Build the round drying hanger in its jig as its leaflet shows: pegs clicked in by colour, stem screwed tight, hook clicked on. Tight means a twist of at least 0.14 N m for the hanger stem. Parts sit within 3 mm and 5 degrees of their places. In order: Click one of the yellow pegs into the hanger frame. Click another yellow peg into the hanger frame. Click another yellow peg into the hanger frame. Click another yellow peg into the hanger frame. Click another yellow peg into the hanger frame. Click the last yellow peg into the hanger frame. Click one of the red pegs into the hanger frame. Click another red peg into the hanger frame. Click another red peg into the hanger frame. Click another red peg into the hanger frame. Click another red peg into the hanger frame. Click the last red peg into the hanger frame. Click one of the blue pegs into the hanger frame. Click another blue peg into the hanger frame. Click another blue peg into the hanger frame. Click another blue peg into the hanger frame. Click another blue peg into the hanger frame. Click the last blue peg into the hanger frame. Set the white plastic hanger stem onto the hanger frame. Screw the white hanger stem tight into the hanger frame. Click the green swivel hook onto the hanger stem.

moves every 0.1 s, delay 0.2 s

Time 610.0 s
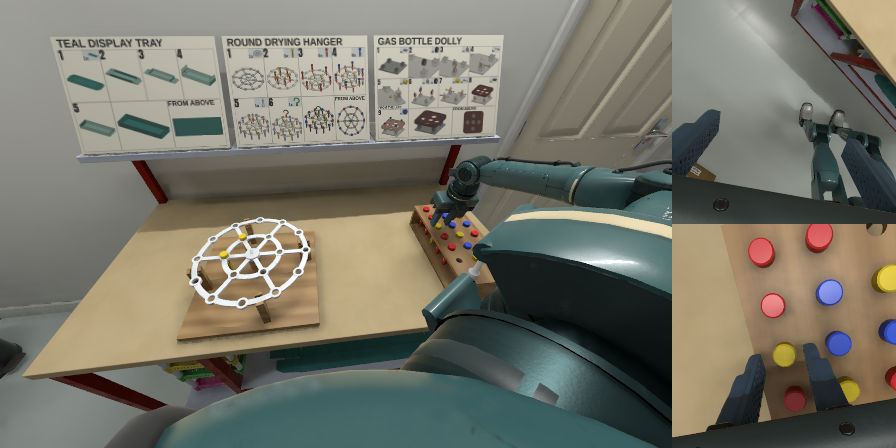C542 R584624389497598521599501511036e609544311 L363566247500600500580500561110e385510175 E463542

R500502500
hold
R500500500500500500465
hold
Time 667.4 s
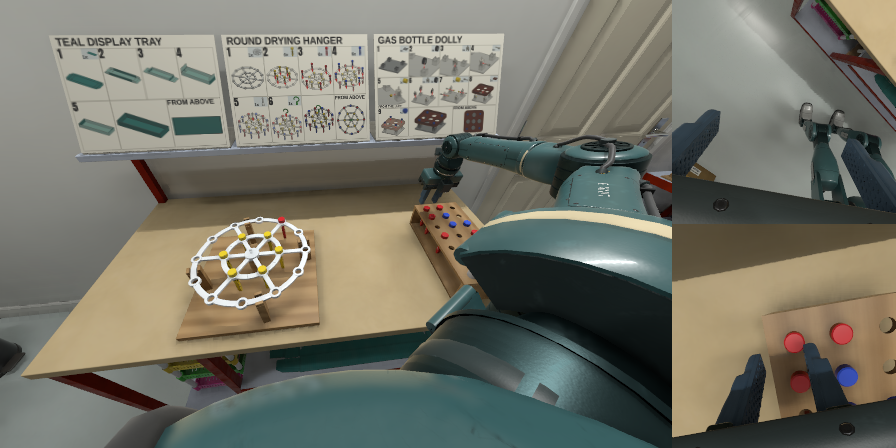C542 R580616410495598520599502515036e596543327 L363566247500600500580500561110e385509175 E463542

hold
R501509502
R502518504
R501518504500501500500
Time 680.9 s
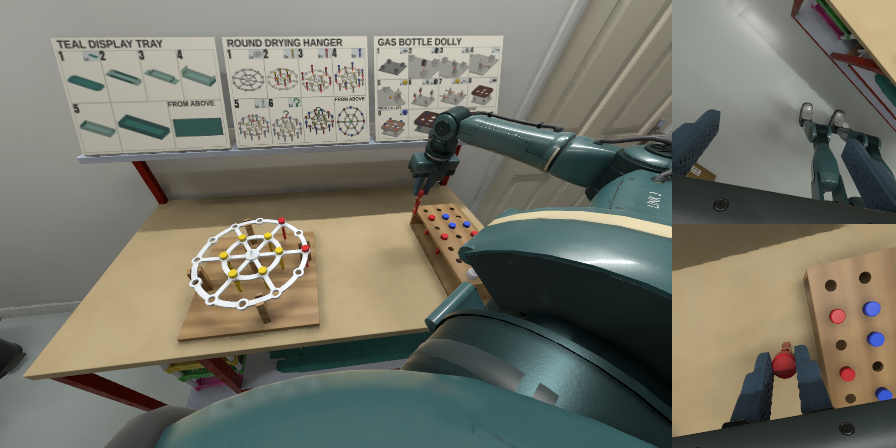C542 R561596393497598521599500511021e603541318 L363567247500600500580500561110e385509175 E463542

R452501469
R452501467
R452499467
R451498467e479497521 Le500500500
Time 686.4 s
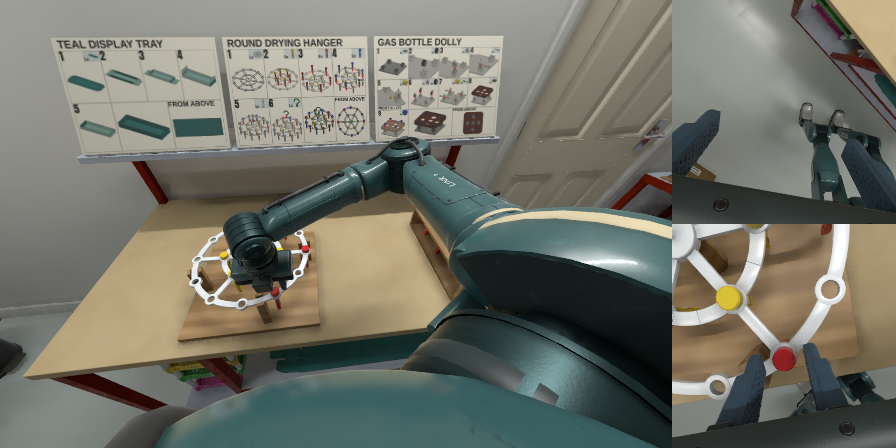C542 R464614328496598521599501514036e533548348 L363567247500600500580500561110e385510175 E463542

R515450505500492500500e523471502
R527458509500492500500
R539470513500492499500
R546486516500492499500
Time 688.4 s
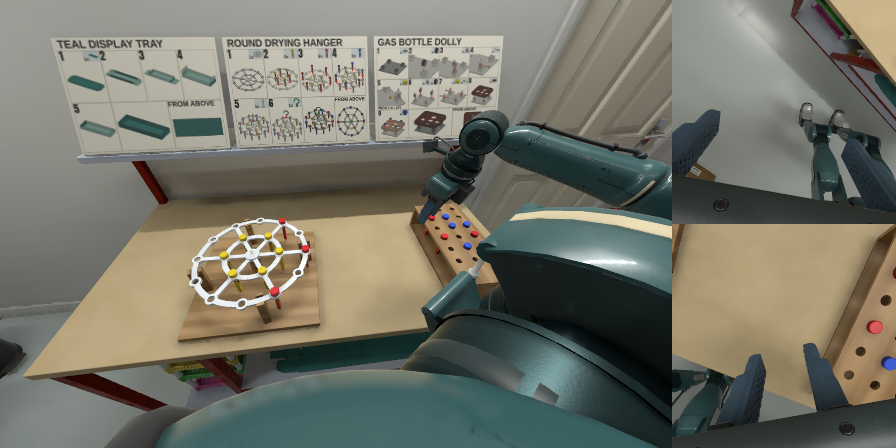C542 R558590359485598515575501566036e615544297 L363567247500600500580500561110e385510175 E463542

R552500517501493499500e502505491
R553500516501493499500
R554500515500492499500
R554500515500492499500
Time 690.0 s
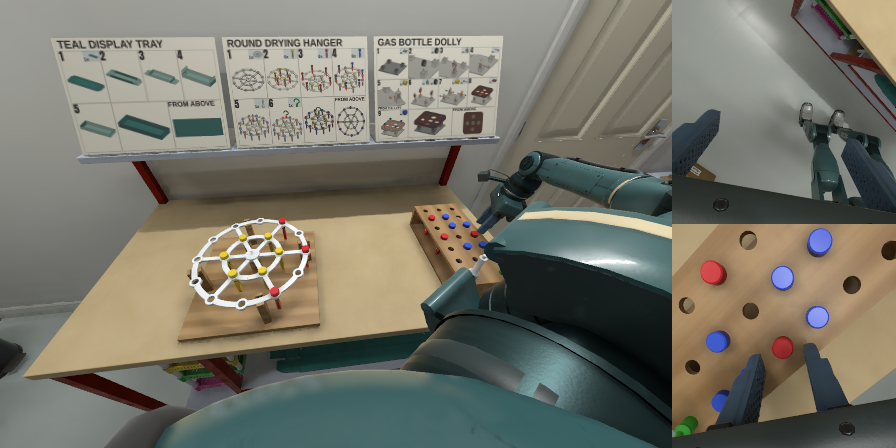C542 R611619380480598507540501592036e612546303 L363567247500600500580500561110e385510175 E463542

hold
R499510500
R497520500
R497519500
R498511501
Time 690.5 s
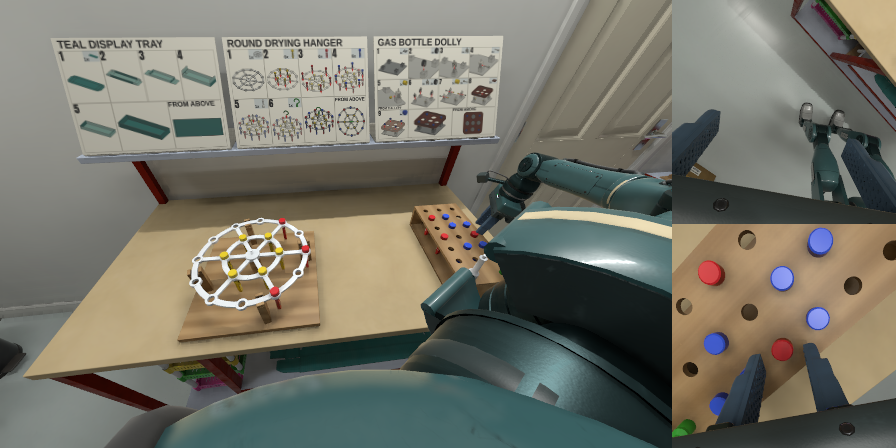C542 R611620380481598507540501592036e612546304 L363567247500600500580500561110e385510175 E463542

R499504500
R500501500
R500500500
R500500500500500500465
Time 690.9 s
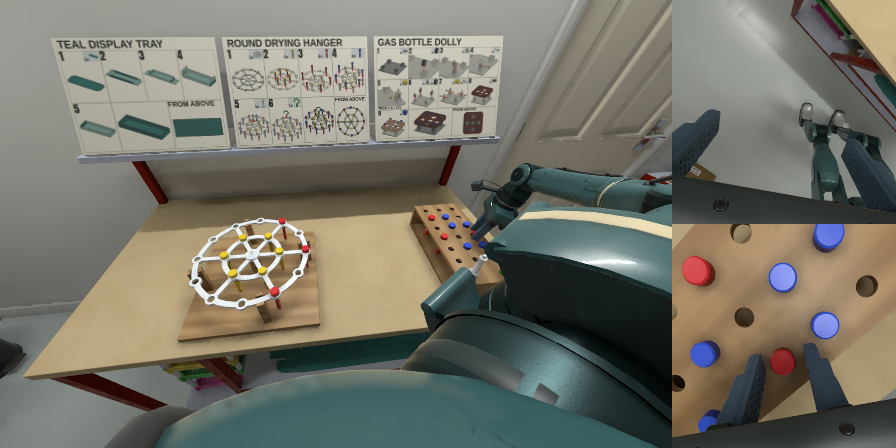C542 R610626380481598507540501592036e611546305 L363567247500600500580500561110e385510175 E463542

hold
R500500500
hold
R500498500
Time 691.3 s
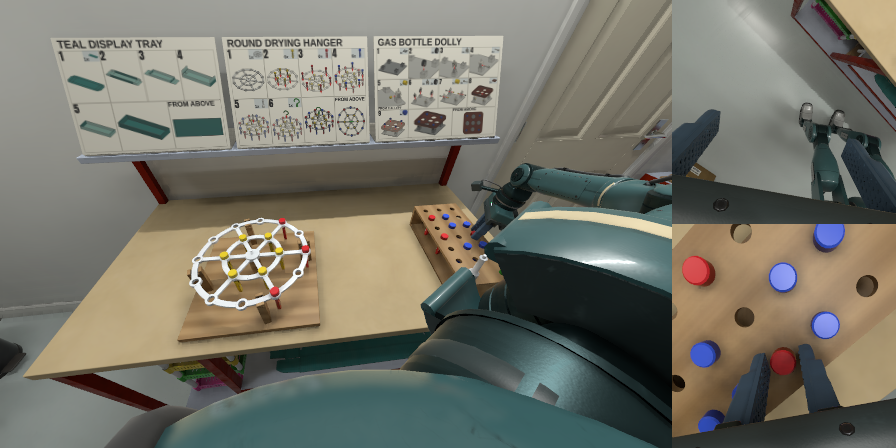C542 R610626380481598507540501592023e611546305 L363567247500600500580500561110e385510175 E463542

R500489500
R500478500
R499467499
R499460498e505501489
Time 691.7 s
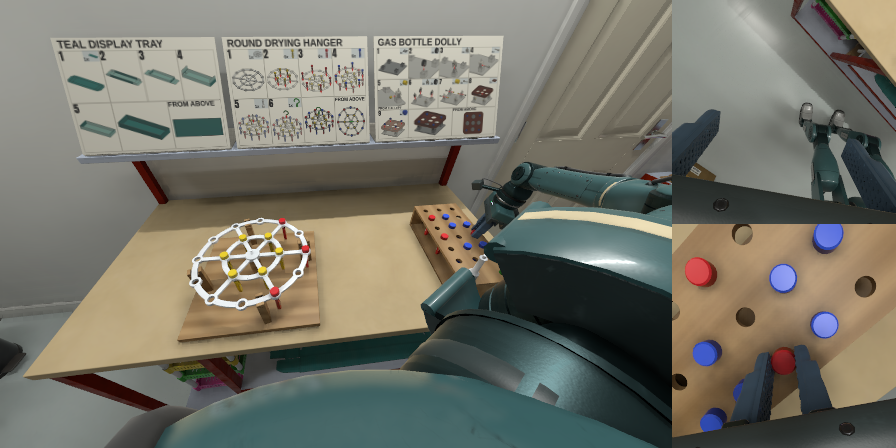C542 R610624380481598507540501592021e612546305 L363567247500600500580500561110e385510175 E463542

R500457498
R498458497
R484466493
R467475490
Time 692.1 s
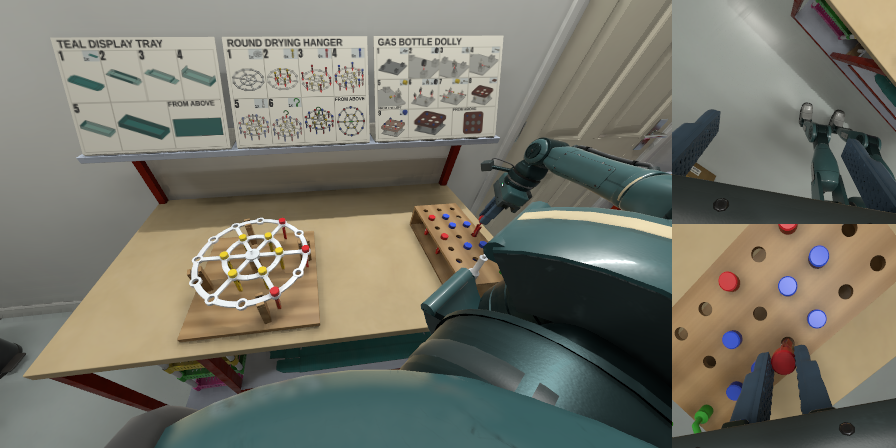C542 R610605379481598508540501592021e614546300 L363567247500600500580500561110e385509175 E463542

R454487486
R448496484e503502491
R446499483e501505496
R444499483
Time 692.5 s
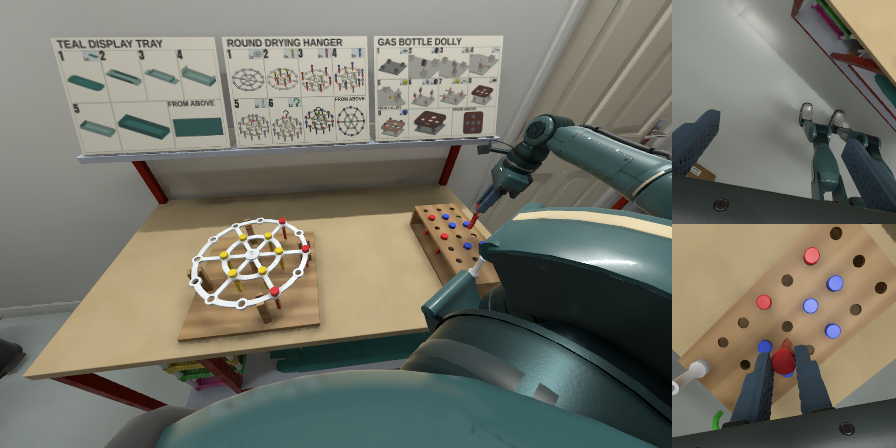C542 R597597375481598508540500592021e615545296 L363567247500600500580500561110e385509175 E463542

R444500483
R444500484
R445499484
R446499483
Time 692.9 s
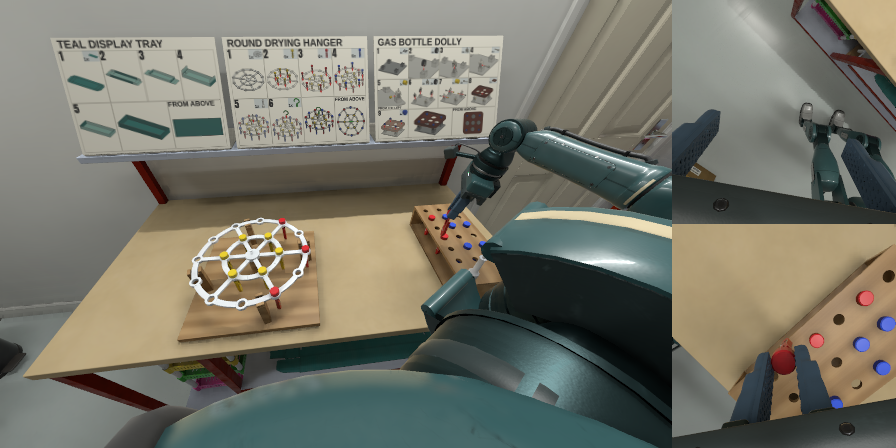C542 R574596368481598508540500592021e616546295 L363567247500600500580500561110e385509175 E463542

R445498483e491499521
R444498484e488498527
R444497484e484497530
R444498483
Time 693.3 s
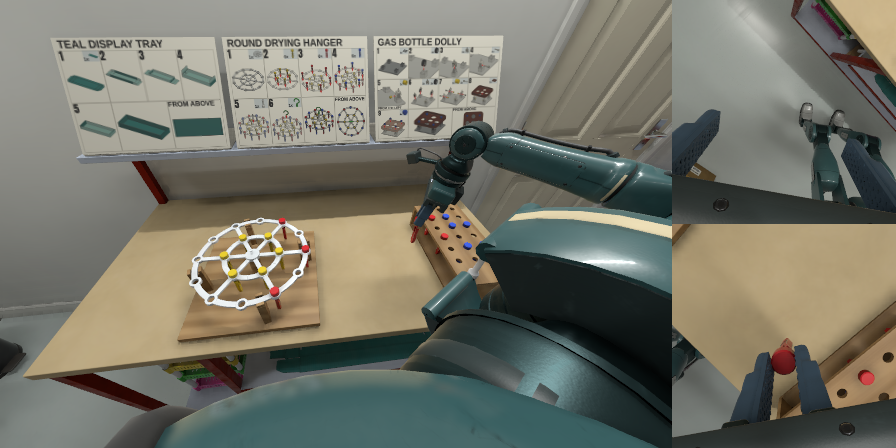C542 R550596361481598508540501592021e613544303 L363567247500600500580500561110e385509175 E463542

R445499482
R446501481
R447501482
R448501482
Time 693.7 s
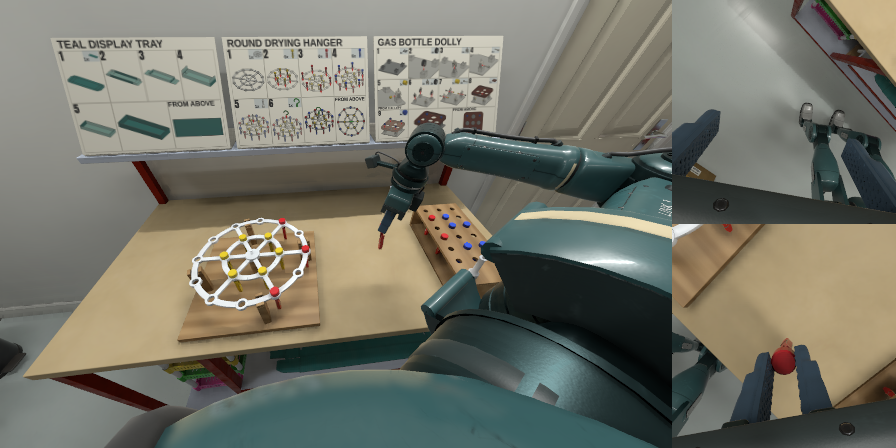C542 R526595354481598508540501592021e604542317 L363567247500600500580500561110e385509175 E463542

R447501483
R446500484e452492534
R446499484e447492531
R445498484e444492526
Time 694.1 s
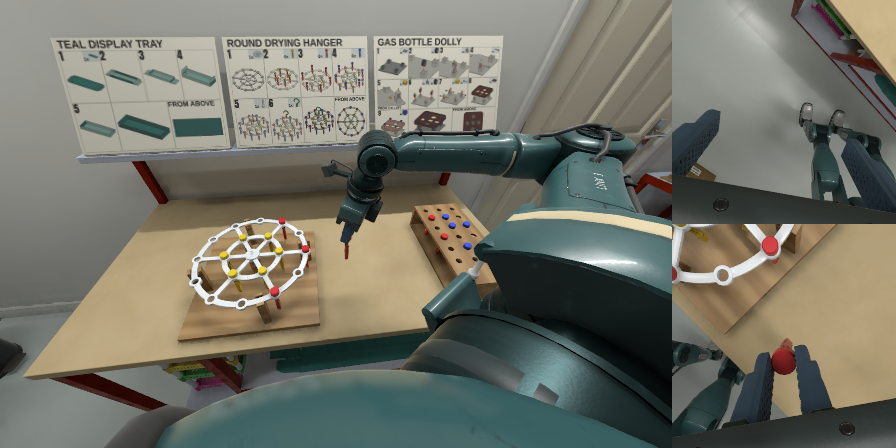C542 R500595345481598507540501592021e583538337 L363567247500600500580500561110e385510175 E463542

R444499484
R445500485
R445500484
R446501484
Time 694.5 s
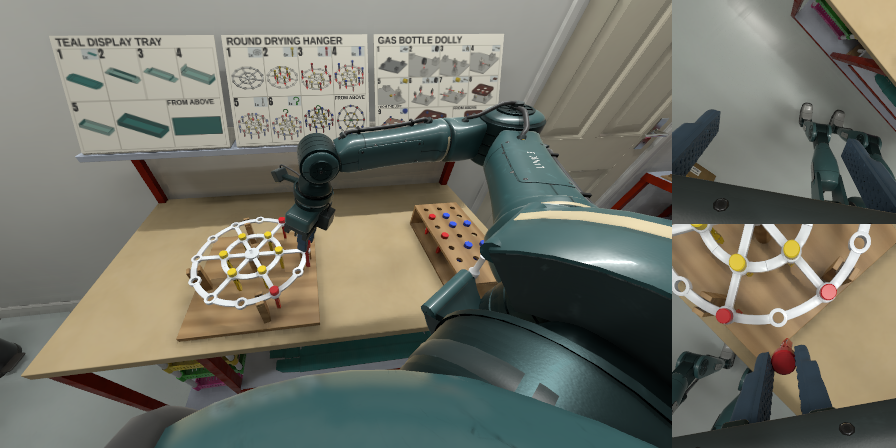C542 R477593339481598508540501592021e558534347 L363565247500600500580500561110e385509175 E463542

R446502484
R447503482e444498497
R446502482
R446501482
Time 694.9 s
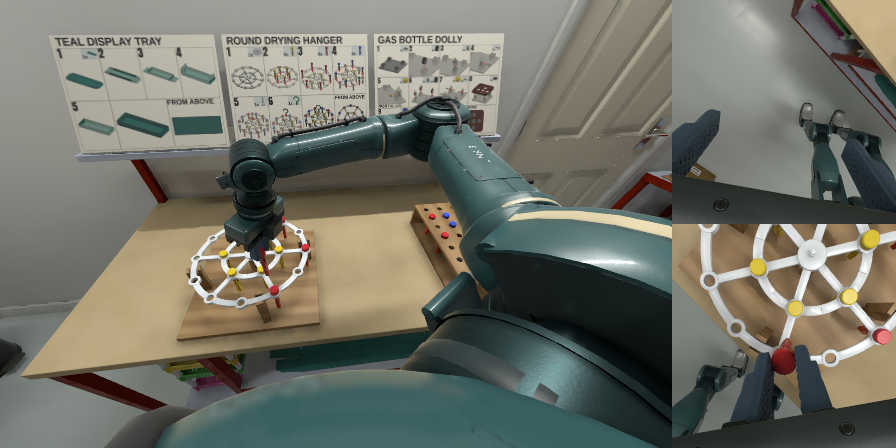C542 R456594333481598507540501592021e538534348 L363565247500600500580500561110e385509175 E463542

R452504483
R461506486
R475510492
R487513497
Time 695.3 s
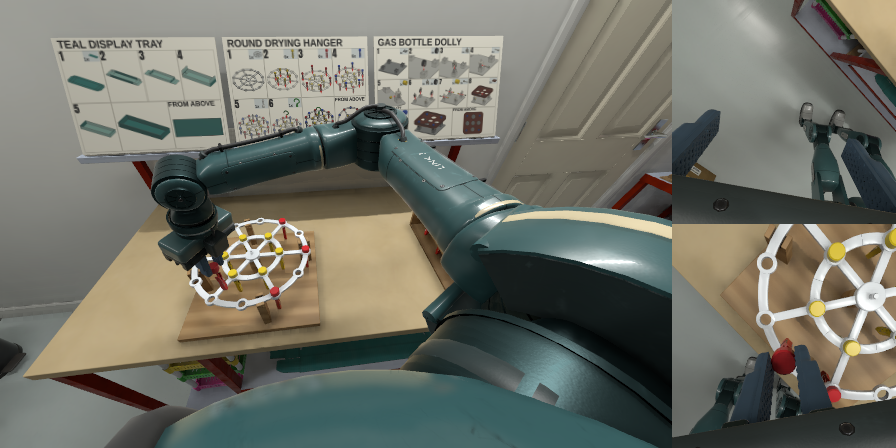C542 R434597325481598507540501592021e515536344 L363567247500600500580500561110e385510175 E463542

R496509500
hold
hold
hold
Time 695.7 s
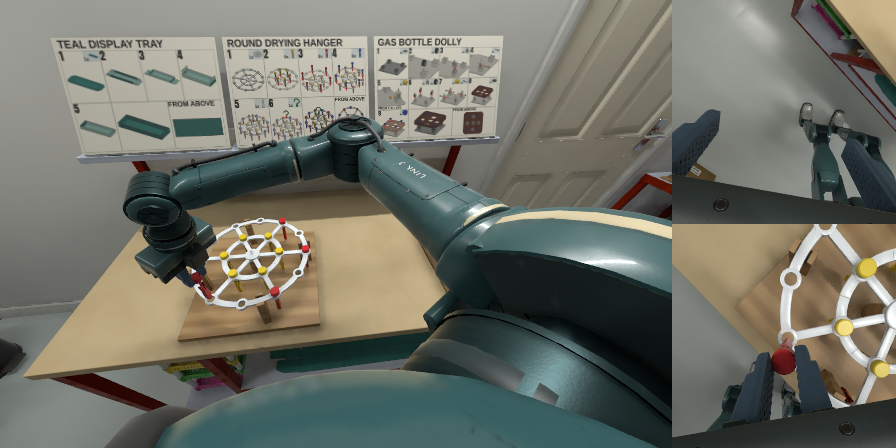C542 R426601322481598507540501592021e508539341 L363567247500600500580500561110e385510175 E463542

hold
R499501502
R497504503
R498508502e498501499
R500512501e500502500
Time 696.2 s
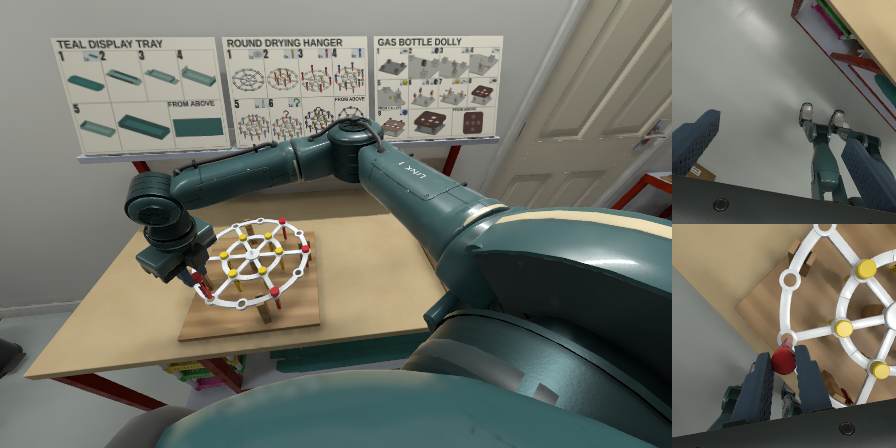C542 R426602323481598507540501592021e508540341 L363567247500600500580500561110e385510175 E463542

R501517500
R501523499
R501526499
R501527499
